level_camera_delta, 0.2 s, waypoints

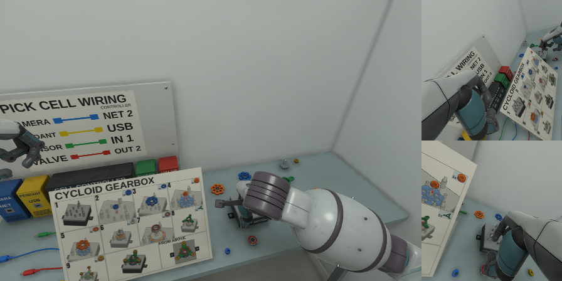R 104 564 421, -1 100 0, 7 0 100, 15, tips 24 33 133, 26 82 135, 8 54 93. L -440 323 356, 0 100 0, -41 0 -91, 8, tips 24 -38 133, 26 -79 136, 9 -54 93. Base. Camera 1552, 0 56 83, 100 0 0

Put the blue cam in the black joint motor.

R492542473500501500499t500500500i500501500m500500500 L493501501500500501500t500500500i500500500m500499500 B500499500
